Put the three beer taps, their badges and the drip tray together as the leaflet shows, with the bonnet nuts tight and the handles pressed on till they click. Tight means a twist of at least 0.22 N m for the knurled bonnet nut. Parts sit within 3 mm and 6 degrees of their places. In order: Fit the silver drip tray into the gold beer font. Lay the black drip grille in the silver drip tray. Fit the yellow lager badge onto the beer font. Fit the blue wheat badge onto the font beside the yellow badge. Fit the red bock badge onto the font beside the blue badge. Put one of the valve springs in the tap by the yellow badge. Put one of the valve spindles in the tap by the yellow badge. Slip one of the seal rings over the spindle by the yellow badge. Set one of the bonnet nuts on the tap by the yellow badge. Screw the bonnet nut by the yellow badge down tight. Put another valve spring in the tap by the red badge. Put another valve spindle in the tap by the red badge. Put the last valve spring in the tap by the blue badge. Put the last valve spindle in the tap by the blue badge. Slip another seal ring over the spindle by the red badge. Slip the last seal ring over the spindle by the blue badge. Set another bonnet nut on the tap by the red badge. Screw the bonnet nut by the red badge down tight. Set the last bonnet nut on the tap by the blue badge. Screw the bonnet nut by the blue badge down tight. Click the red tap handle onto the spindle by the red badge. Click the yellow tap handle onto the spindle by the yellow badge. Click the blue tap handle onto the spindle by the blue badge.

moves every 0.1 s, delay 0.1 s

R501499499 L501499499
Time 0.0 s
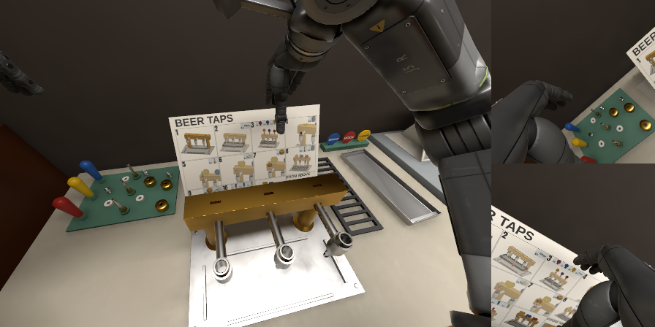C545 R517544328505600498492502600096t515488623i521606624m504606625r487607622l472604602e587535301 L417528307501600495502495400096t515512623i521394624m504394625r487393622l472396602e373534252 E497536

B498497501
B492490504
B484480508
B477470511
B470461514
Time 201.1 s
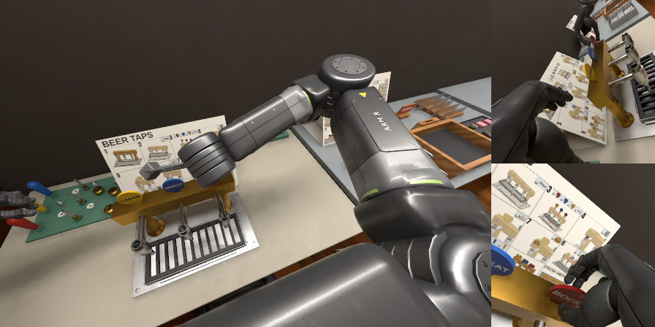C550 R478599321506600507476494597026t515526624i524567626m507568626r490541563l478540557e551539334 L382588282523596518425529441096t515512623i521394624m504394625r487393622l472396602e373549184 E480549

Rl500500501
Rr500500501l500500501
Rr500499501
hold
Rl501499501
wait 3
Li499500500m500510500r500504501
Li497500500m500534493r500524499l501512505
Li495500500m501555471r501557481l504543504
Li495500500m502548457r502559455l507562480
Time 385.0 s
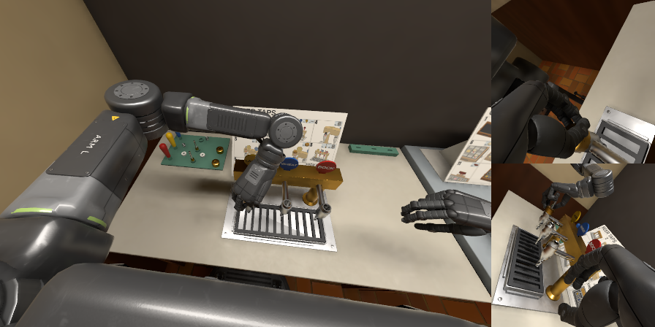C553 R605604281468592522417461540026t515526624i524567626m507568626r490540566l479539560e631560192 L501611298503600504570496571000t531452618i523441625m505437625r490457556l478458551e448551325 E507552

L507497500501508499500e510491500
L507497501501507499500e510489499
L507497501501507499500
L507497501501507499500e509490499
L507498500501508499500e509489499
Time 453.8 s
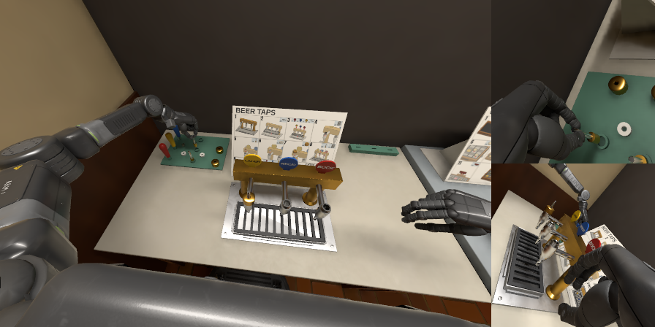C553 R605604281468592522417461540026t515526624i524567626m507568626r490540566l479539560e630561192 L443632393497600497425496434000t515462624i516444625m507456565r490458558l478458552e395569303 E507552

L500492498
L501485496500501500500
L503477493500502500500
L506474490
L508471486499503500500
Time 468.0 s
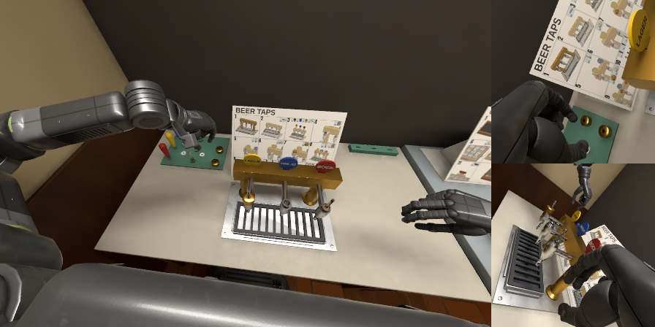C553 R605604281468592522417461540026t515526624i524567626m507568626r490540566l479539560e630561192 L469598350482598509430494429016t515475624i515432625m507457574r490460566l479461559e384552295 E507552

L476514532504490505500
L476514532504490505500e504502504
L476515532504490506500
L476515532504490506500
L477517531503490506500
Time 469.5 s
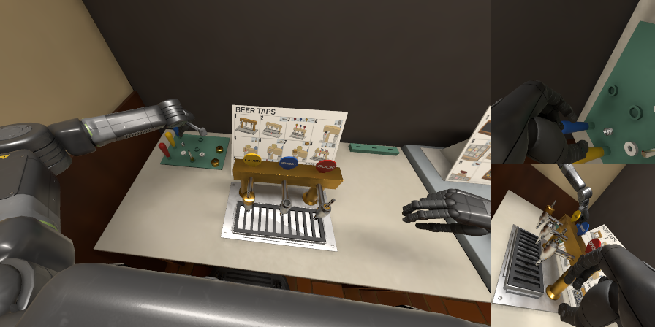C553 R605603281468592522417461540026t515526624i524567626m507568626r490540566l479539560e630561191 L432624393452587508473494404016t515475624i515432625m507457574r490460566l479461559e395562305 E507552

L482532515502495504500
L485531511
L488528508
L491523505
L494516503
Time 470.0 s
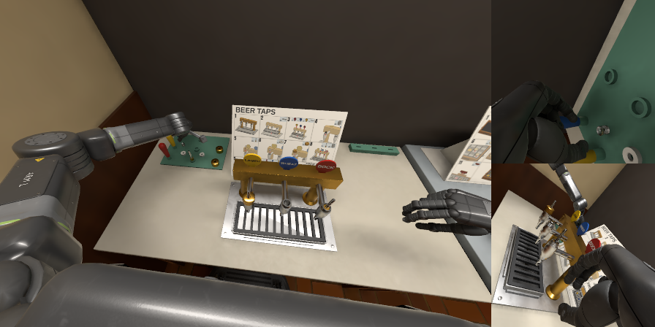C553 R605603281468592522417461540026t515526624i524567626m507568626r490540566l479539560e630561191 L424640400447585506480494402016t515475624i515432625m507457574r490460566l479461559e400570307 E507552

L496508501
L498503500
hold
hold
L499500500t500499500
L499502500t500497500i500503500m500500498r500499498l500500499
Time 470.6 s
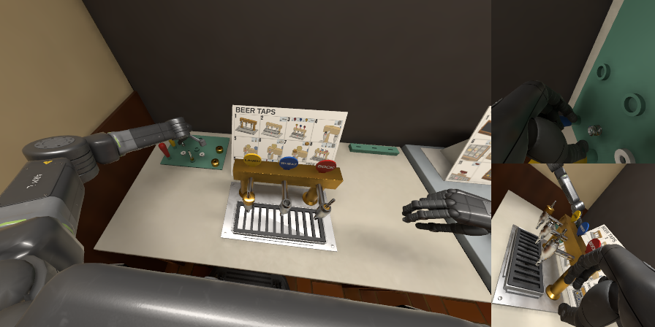C553 R605603281468592522417461540026t515526624i524567626m507568626r490540566l479539560e630561191 L422644401447585506479495402016t515475624i515432625m507457574r490460566l479461559e401572307 E507552

L499505500t500499500i500501500m499500500r500499500l501500500
L500506501t500498500i500502500l501500500
L500506501t500497500i500503500m500500499r500500499l500500499
L499506501t500499500i500501500m500500501r500501500l499500500
L499507500t499501500l500500501
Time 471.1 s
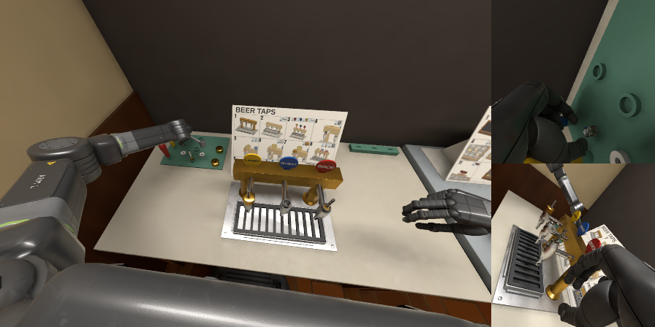C553 R605603281468592522417461540026t515526624i524567626m507568626r490540566l479539560e630561191 L422647401448585506479495402011t516471624i516434625m506457573r490459565l479461559e402573308 E507552

L500507500r500500501e503500502
L500506500
L499505500
L499506499
L499505500
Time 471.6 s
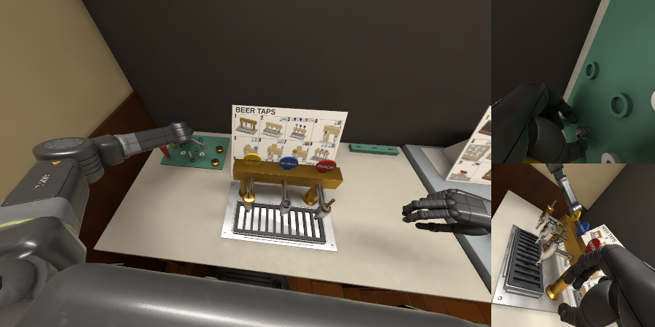C553 R605603281468592522417461540026t515526624i524567626m507568626r490540566l479539560e630561191 L422650401448585506479495402012t515473624i516434625m506457574r490460566l479461560e403574308 E507552

L499504500
hold
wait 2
L500499500
L500498500
L500497500
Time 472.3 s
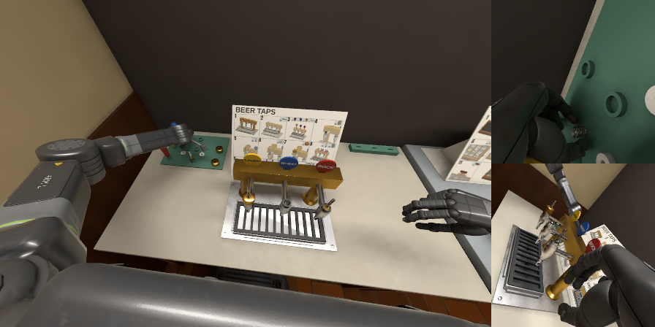C553 R605603281468592522417461540026t515526624i524567626m507568626r490540566l479539560e630561191 L422651401448585506479495402013t515473624i516434625m506457574r490460566l479461560e404575308 E507552

hold
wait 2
Lt500498500i499502500
Lt500495500i500504500
Li500504500
Lt500496500i500505500
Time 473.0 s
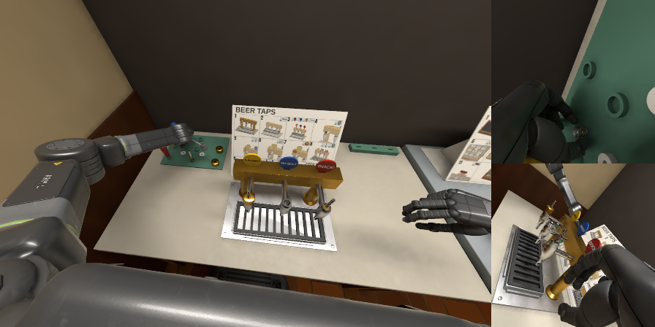C553 R605603281468592522417461540026t515526624i524567626m507568626r490540566l479539560e630561191 L422651401448585506479495402010t515471624i515435625m506457574r490460566l479461560e403574308 E507552

Lt500496500i500505500
Li500505500
Lt500501500i500501500
Lt501497499i501504499m500500499r500500499l500500499
Lm500500497r500500497l500500498
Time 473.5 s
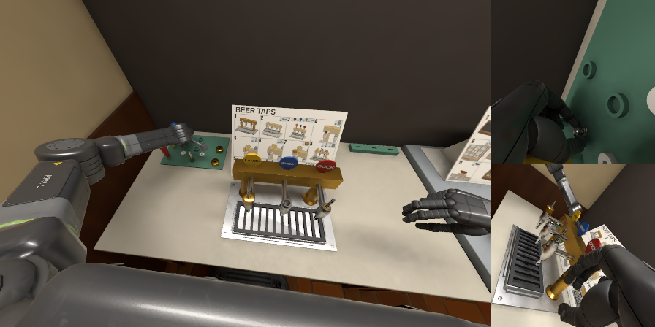C553 R605603281468592522417461540026t515526624i524567626m507568626r490540566l479539560e630561191 L422651401448585506479495402004t515468625i515440626m506457574r490460566l479461560e403574308 E507552

Lt500495499i500504499l500500497
Li500504499m500500497r500500497
Lr500499498l500499498
Lm500500498
hold
L500499500
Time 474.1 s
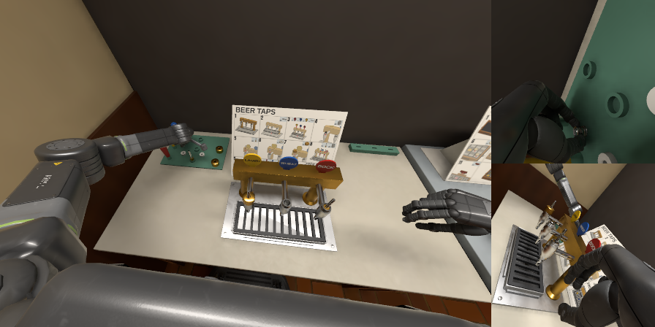C553 R605603281468592522417461540026t515526624i524567626m507568626r490540566l479539560e630561191 L422651401448585506479495402003t515467624i516441626m506457570r490459562l479460556e403574308 E507552

L500498500
L499496500
L499494500
L499493500
L500492500
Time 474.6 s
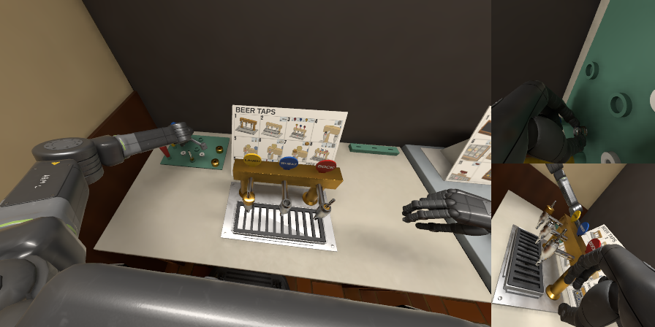C553 R605603281468592522417461540026t515526624i524567626m507568626r490540566l479539560e630561191 L423649401448585507479495402003t515467624i516441626m506457570r490459562l479460556e403574308 E507552

L500492499
L501492499
L501493499
L501494500
L501495499
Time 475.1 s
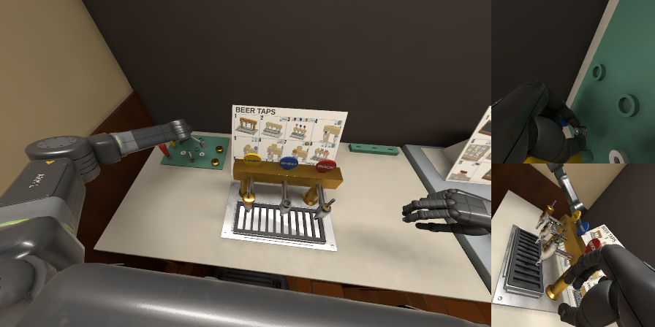C553 R605603281468592522417461540026t515526624i524567626m507568626r490540566l479539560e630561191 L423645400447585507479495402003t515467624i516441626m506457570r490459562l479460556e402572308 E507552

L501496500
L500497500
hold
hold
hold
L502493499500501500500
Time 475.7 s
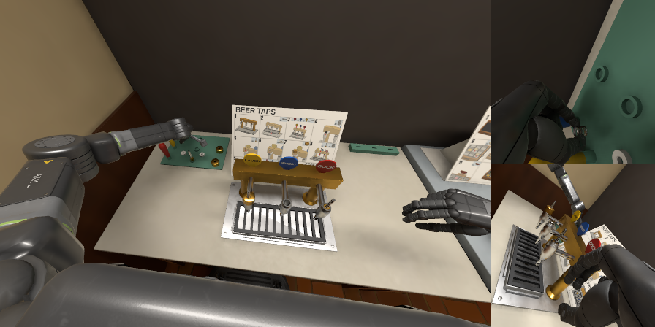C553 R605603281468592522417461540026t515526624i524567626m507568626r490540566l479539560e630561191 L424644400448585507479495402003t515467624i516441626m506457570r490459562l479460556e401571308 E507552

L505485497500502499500
L508477494500503499500
L511472492501504499500
L515469488501507499500e487483494
L517468485500510499500
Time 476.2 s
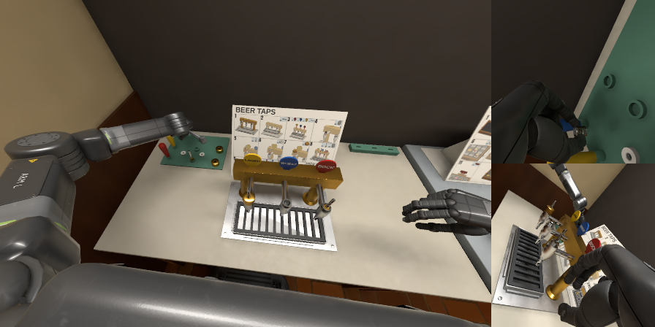C553 R605603281468592522417461540026t515526624i524567626m507568626r490540566l479539560e630561191 L428635398449585510474496403003t515467624i516441626m506457570r490459562l479460556e398568306 E507552

L519468482500512499500
L520470481500513500500
L521471479499513500500
L521472479499513500500
L522473478500514500500
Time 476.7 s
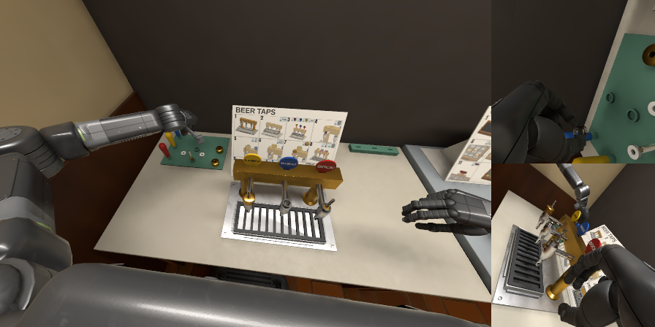C553 R605603281468592522417461540026t515526624i524567626m507568626r490540566l479539560e630561192 L439620389452586520455496411003t515467624i516441626m506457570r490459562l479460556e391561302 E507552

L522474477500515500500t502496499
L523474475499516499500
L523475474499517499500
L523476475500516500500e492487492
L524477475500516500500
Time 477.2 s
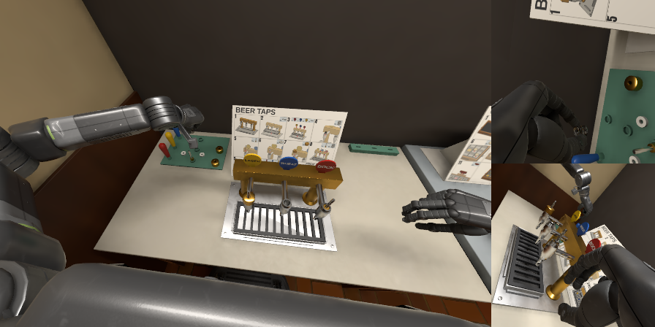C553 R605603281468592522417461540026t515526624i524567626m507568626r490540566l479539560e630561192 L452607377460586532432496426003t516467624i516441626m506457570r490459562l479460556e386556298 E507552

L525478475499516500500
L525481474499517500500t499496499
L525480474499517500500
L524481474500516500500
L524480474500516499500
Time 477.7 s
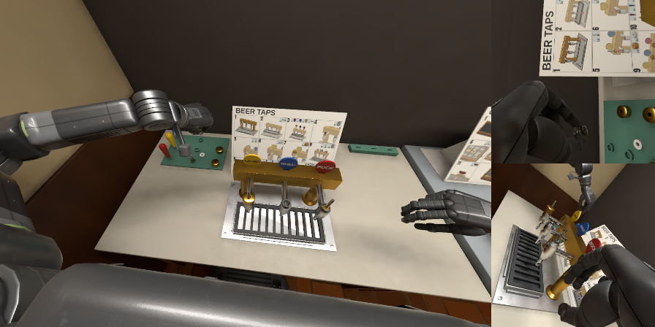C553 R605604281468592522417461540026t515526624i524567626m507568626r490540566l479539560e630561192 L466597364470585542415496448003t515467624i516441626m506457570r490459562l479460556e384552295 E507552

L524481473499517499500
L524480473499518500500
L524481472499518500500
L524481472500517500500e503488503
L524483472500517500500
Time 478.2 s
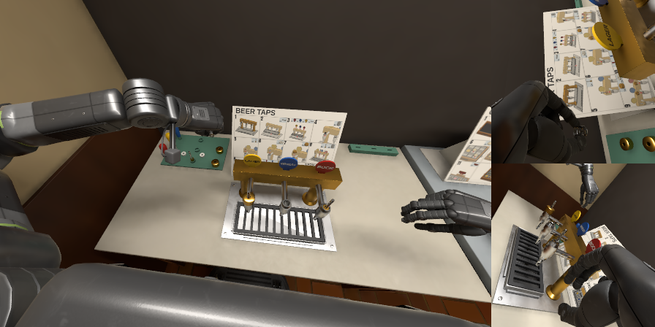C553 R605604281468592522417461540026t515526624i524567626m507568626r490540566l479539560e630561192 L480588350484586549403496475003t515467624i516441626m506457570r490459562l479460556e384548295 E507552

L525487473500517500500
L527491474499517499500
L528495475499516499500
L529499475499515500500
L530501475500515500500
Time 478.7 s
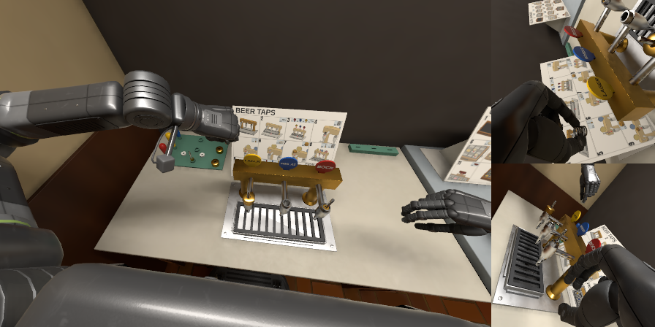C553 R605604281468592522417461540026t515526624i524567626m507568626r490540566l479539560e630561192 L494583335498586552400496503003t515467624i516441626m506457570r490459562l479460556e387544299 E507552

L531501476500514500500e520495519
L531501476500514499500
L531501477499514500500
L531503476499513500500
L531504476500511500500
